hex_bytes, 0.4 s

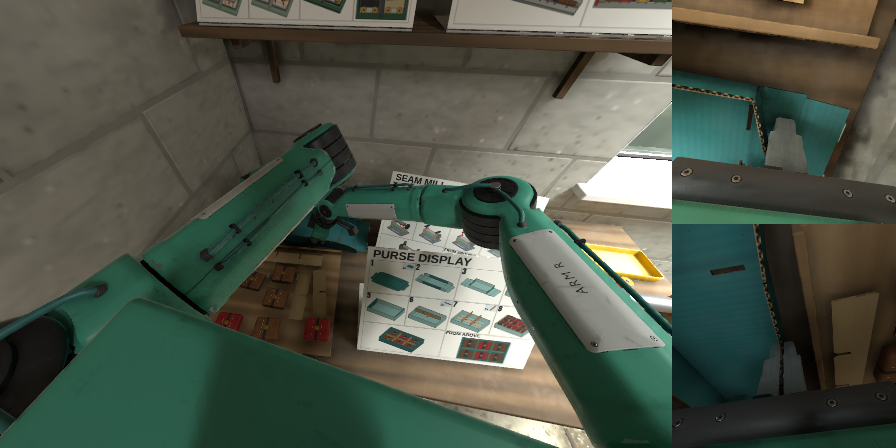R -73 628 480, -32 94 13, -19 7 -98, 2. L -267 649 557, -8 100 1, -98 -8 16, 0. Base. Head 17 49. Camera 1535, 0 75 66, 100 0 0

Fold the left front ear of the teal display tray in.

800800800800800800FFF77C6867E58C18047FEFFF800800800800800
